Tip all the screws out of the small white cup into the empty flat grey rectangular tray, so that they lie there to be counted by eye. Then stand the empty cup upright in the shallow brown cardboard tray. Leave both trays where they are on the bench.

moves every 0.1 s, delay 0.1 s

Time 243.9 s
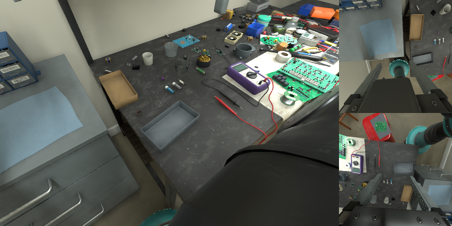C552 R529523326500600500419500441080e585488298 L429521320500600500581500559080e424491259

hold
R500502500 L500502500
R500508500e500508500 L500508500e500508500
R500517500e500517500 L500517500e500517500
R500523500e500522500 L500523500e499522500
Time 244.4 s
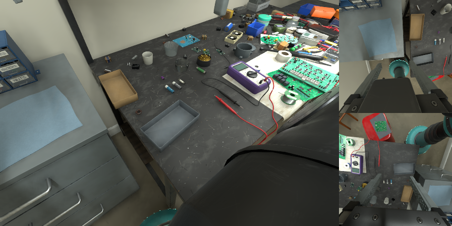C552 R529524326500600500419500441080e585488298 L429521320500600500581500559080e423490259

R500525500e501524501 L500525500e497523499
R500523500e501522501 L500523500e498522499
R500520500e500520500 L500520500e500520500
R500519500e500519500 L500519500e500520500
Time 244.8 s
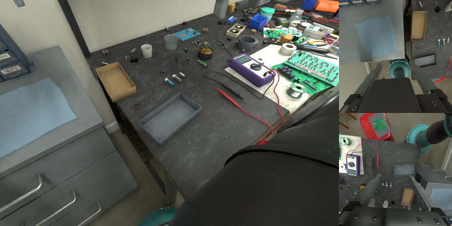C552 R529525326500600500419500441080e586488298 L429523320500600500581500559080e423491259

R500519500e500519500 L500519500e500519500
R500520500e500520500 L500520500e500519500
R500518500e499519499 L500517500e502519500
R500511500e498514498 L500511500e505515501
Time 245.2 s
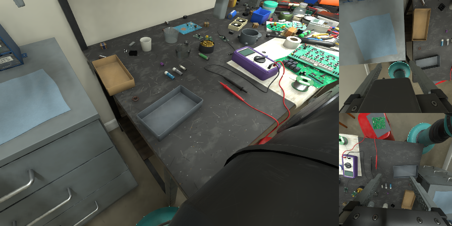C552 R529525326500600500419500441080e586488298 L429523320500600500581500559080e423491259

hold
hold
hold
hold
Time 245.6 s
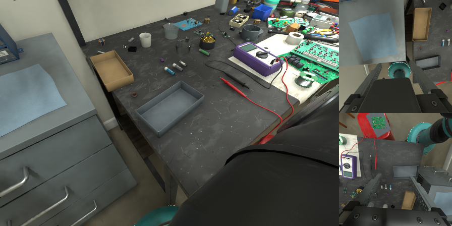C552 R529523326500600500419500441080e585488298 L429521320500600500581500559080e424491259

hold
hold
R501501503501499501500
R502503508502498502500
R503506515503497503500e504506500
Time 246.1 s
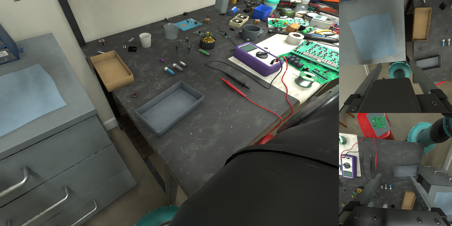C552 R529523326499600501420500440080e585489298 L429521320500600500581500559080e424491259

R504509522505495504500e506508500
R506512528506493504500e508513501
R508516534508491504500e508518503
R509519539510489504500e509522504
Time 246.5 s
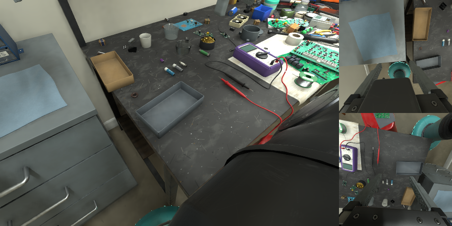C552 R531528338492599508426500433080e589495299 L429521320500600500581500559080e424491259

R510521543512487503500e508524505
R510525547514484501500e507527506
R509530549515482498500e505530508
R508532549516479495500e502531510
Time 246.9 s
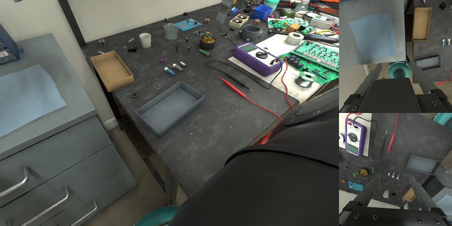C552 R535537354486597521439509421080e591504301 L429521320500600500581500559080e424491259

R505534550517476492500e499531511
R500535550518474489500e496532513
R494535548519472486500e492531515
R486533545520469482500e489529515 Le500500501
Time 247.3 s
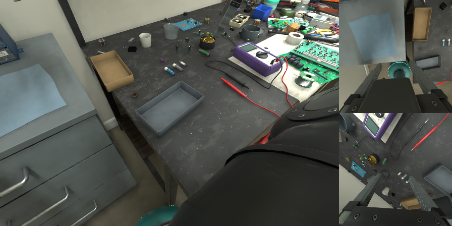C552 R537552376485591539472534410080e591518306 L429521320500600500581500559080e424491259

R479530542521467479500e486526516
R471524540522465476500e482523517
R465521534521465474500e479522517
R458514529522465473500e478518516
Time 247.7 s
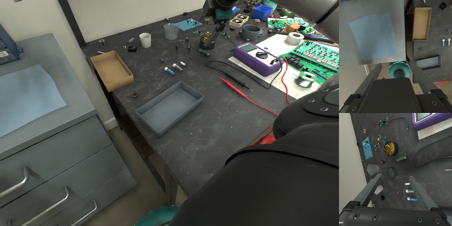C552 R529565395487580558530559425080e584530313 L429521320500600500581500559080e424491259

R454509524522466473500e478513515
R451503519522467473500e476510515
R450499514522469473500e476507514
R451496510521471475500e479506511
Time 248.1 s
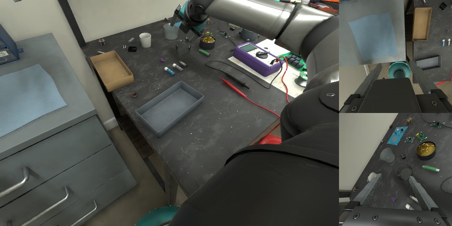C552 R509570406483565574582551474080e574537320 L429521320500600500581500559080e424491259

R455494506519475477500e480503510
R460494502518479480500e483501508
R466494500515482484500e487500506
R473495498512486487500e489500505
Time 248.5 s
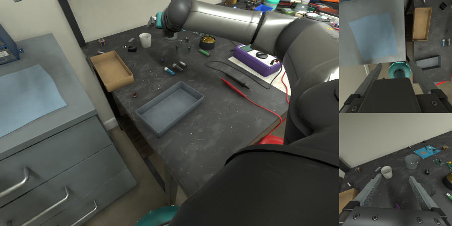C552 R489568409473549583596519521080e565538325 L429521320500600500581500559080e424491259

R481496498509490490500
R488497498505494495500
R496498500502498498500
hold
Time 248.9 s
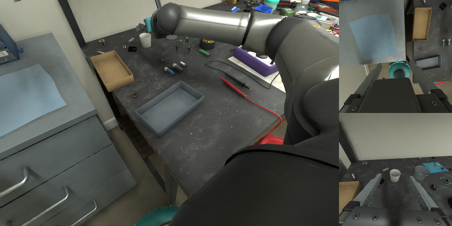C552 R481566408466543584593500537080e561538327 L429521320500600500581500559080e424491259

hold
R499504504500500501496
R498508507500500501492
R497510508
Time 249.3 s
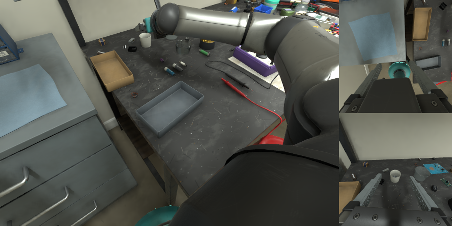C552 R480566409466542584593500538076e560538327 L429521320500600500581500559080e424491260

R497511509500500500496
R497513510
R496515511
R495516512
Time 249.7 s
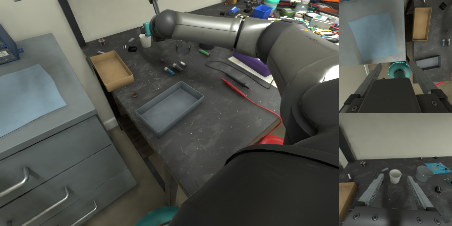C552 R478572413466542584593500538068e556541328 L429521320500600500581500559080e424491259

R494518513
R495518513
R495517512
R495515512
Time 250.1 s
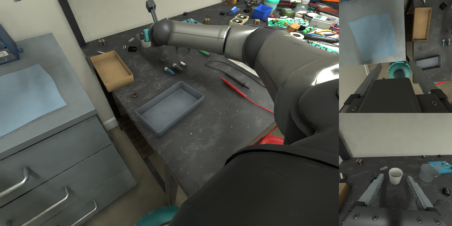C552 R476579418466542584593500538068e551544329 L429521320500600500581500559080e424491259

R495512512
R496509510
R496507509
R497506509
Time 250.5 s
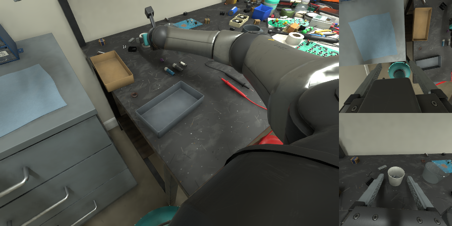C552 R474585424466542584593500538068e543547329 L429521320500600500581500559080e424491259

R496505509
R497505508
R497505507
R497504507
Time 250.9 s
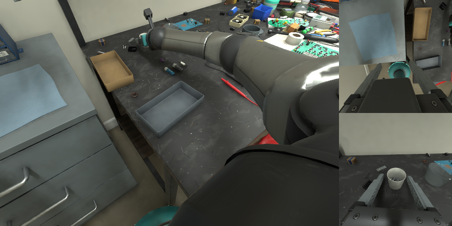C552 R473587427466542584593500538068e539547329 L429521320500600500581500559080e424491259

R497503506
R498502505
R499502505
hold
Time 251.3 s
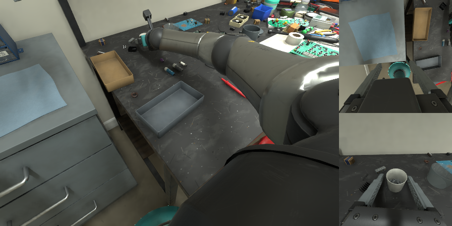C552 R472588430466542584593500538068e535548330 L429521320500600500581500559080e424491259

hold
hold
hold
R500501500500500500495
hold
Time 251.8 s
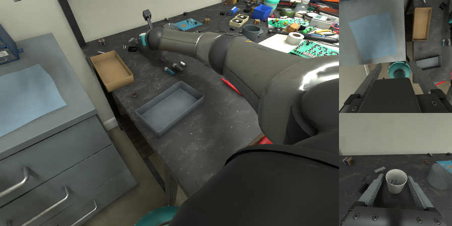C552 R471589431466542584593500538068e533548329 L429521320500600500581500559080e424491259

R500500500500500500495
R500500500500500500495
hold
R500500500500500500495
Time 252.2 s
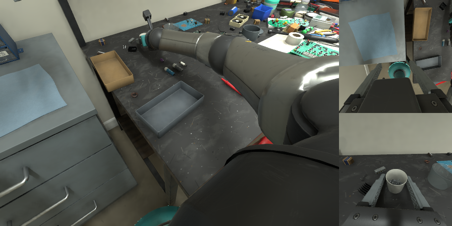C552 R471589431466542584593500538058e533548329 L429521320500600500581500559080e424491259

hold
R500500500500500500495
hold
R500500500500500500495
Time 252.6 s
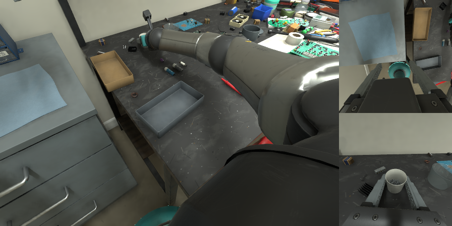C552 R471589431466542584593500538049e533548329 L429521320500600500581500559080e424491259

hold
R500500500500501500495
R500500500500500500504
hold
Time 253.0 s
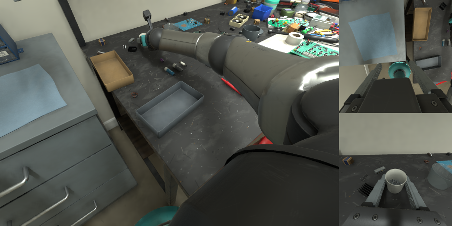C552 R471589431466542584593500537049e533548329 L429521320500600500581500559080e424491259

hold
R501496499
R501492498
R501489497
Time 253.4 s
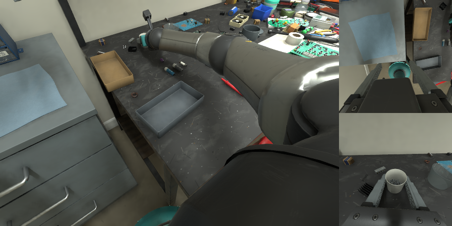C552 R471588431466542584593500538049e534547330 L429521320500600500581500559080e424491259

R501489495
R502487493
R503485490500499500500
R504483487500497500500
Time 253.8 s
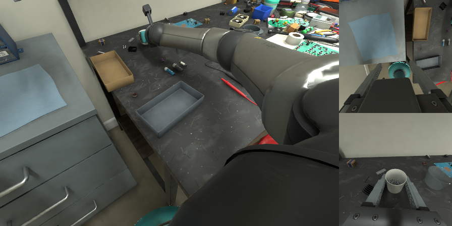C552 R472583428466542584593500538049e539545330 L429521320500600500581500559080e424491259

R505483484500496500500
R505486480499495500500
R506489477499494500500
R506491475500494500500
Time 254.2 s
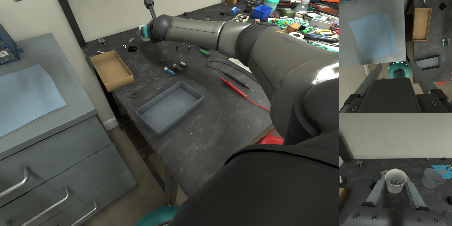C552 R474576421461542582590500543049e549542330 L429521320500600500581500559080e424491259

R505494474500493500500
R505494471500491500500
R506495467500490500500
R507496464500489500500
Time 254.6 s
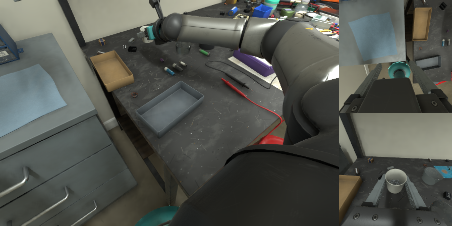C552 R477573409452542577585500553049e561539326 L429521320500600500581500559080e424491259

R506496462500488500500
R506496461500487500500
R507497460499487500500
R507498460499487500500
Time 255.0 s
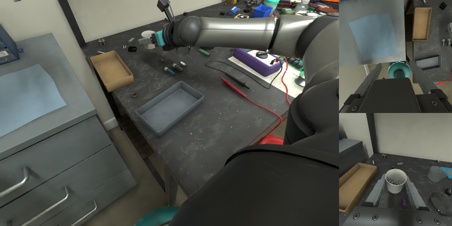C552 R480571390438542566573500568049e578533318 L429521320500600500581500559080e424491259

R506498460500487500500
R507499461500488500500
R507500464500489500500
R506500465499489500500
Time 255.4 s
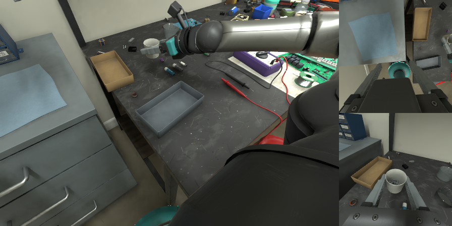C552 R483570375428542555561500579049e585530313 L429521320500600500581500559080e424491260

R507501464499489500500
R508501464499489501500
R508502465498490501500
R506501473499492500500
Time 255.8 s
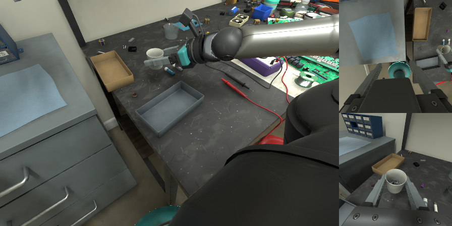C552 R486570359420542542547501588049e592525305 L429521320500600500581500559080e424491260

R503501481499494500500
R502501485499496500500
R503501485499496500500e501486496
R503501485499496500500e497478500
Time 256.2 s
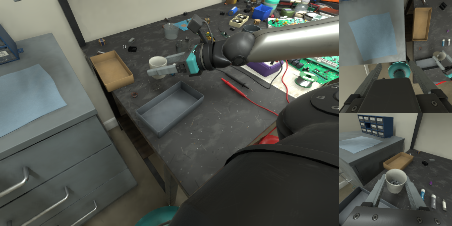C552 R488570349416543534538503592049e595520301 L429521320500600500581500559080e424491259

R503502486499496500500e494472502
R503501484498496500500e492473502
R503501483497496500500e494480500
R503501483498496500500e497485498
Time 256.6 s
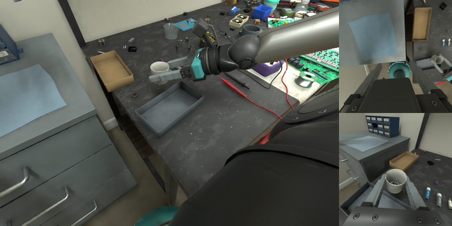C552 R490571342414543528533505594049e593509301 L429521320500600500581500559080e424491259

R504502481497496501500
R505503480496496501500
R504503482495497500500e499491497
R504503485493499500500
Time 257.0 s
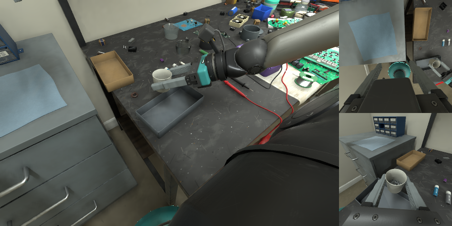C552 R491571334412544521527509596049e591503300 L429521320500600500581500559080e424491259

R504503487491501501500
R503503488490502501500
R503503491489503501500
R502503494490503501500
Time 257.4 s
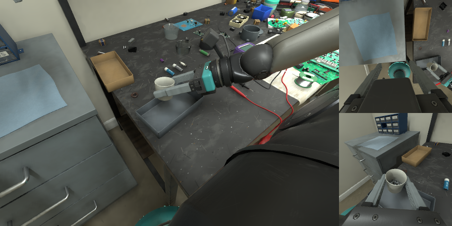C552 R493573328412545515527522594049e591500299 L429521320500600500581500559080e424491259

hold
hold
hold
hold
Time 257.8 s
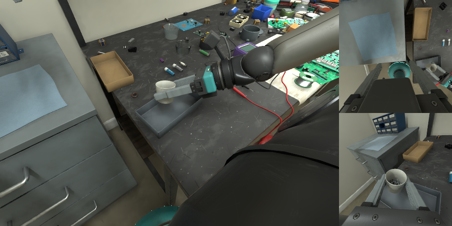C552 R493574327412545514530530591049e590498300 L429521320500600500581500559080e424491259

R501501499493504500500
R502503497487507501500
R502503496486507502500
R502503497486507502500
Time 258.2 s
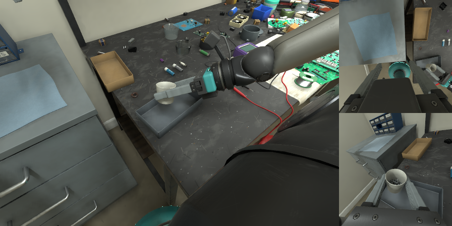C552 R494574326412546514534539586049e590498300 L429521320500600500581500559080e424491259

R502503498486508501500
R502503497486508501500
R502503497486507501500
R501503498486507501500
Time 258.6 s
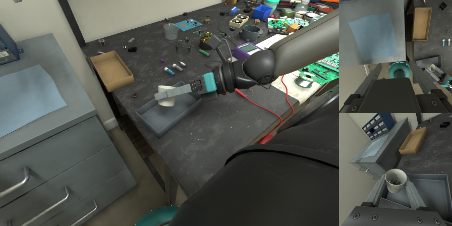C552 R495575325413547514542557571049e589497300 L429521320500600500581500559080e424491259

R501502499487507502500
R501502499487507502500
R501503499487507501500
R501503499487507501500
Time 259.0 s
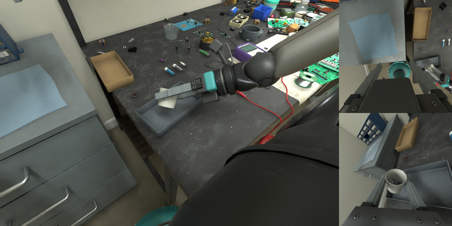C552 R495577324413548514547571552049e588496301 L429521320500600500581500559080e424491259

R501503499487507501500
R500503500487507501500
R500503501488507502500
R500502501488507502500
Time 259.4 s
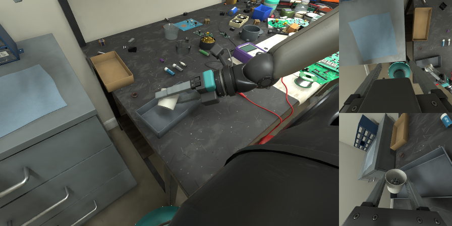C552 R495578324414549513551580532049e587496302 L429521320500600500581500559080e424491259

R500502501487507501500
R500503502487507501500
R500503503487507501500
R500503503487507502500e493497506
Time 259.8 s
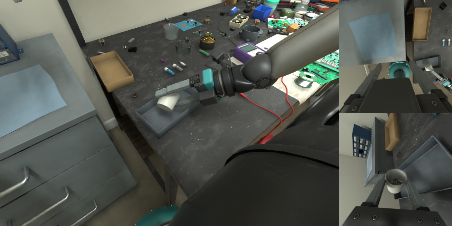C552 R495579324414549513551586510049e586496303 L429521320500600500581500559080e424491259

R500503503488507501500
R500503503488506501500
R500502502489506501500
R500502502489506501500
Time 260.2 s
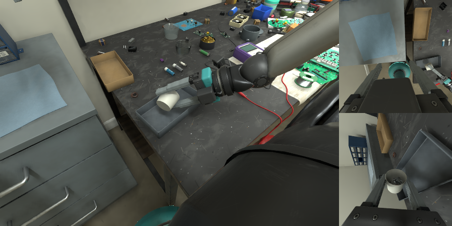C552 R495580326414550512549586488049e583495306 L429521320500600500581500559080e424491259

R500501502490505502500
R500501502491505501500
R499501501492505501500
R499500500492504501500
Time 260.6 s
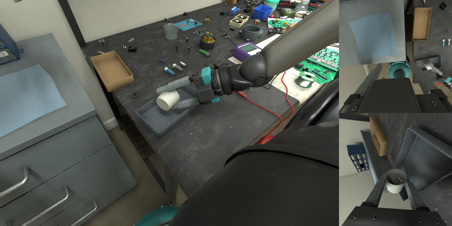C552 R495581327414550512545584469049e581494307 L429521320500600500581500559080e424491259

R500500501493503501500
R500500501494503501500
R499500500494504501500
R499500500493504501500
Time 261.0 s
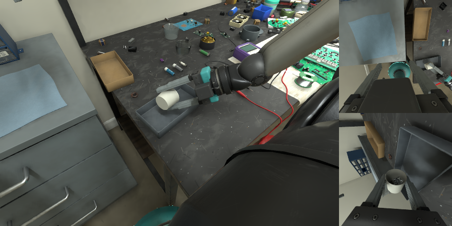C552 R495581327414550511542581459049e580494308 L429521320500600500581500559080e424491259

R499500500494503501500
R500501500495502501500
R500500500495503501500
R500500501494503501500
